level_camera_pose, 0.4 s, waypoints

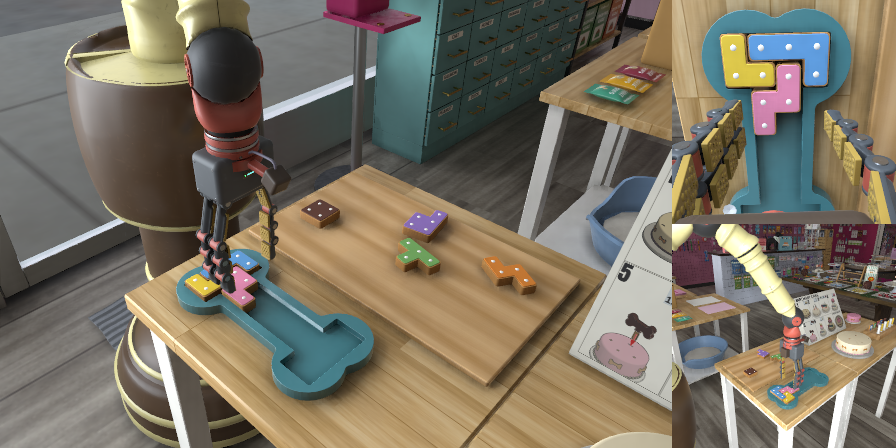R -121 499 608, 0 100 0, 67 0 75, 72. Camera 569, 1 58 81, 100 -1 0
R470625402500600500567500575072

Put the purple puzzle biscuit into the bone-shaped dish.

R480617407500600500545500589072
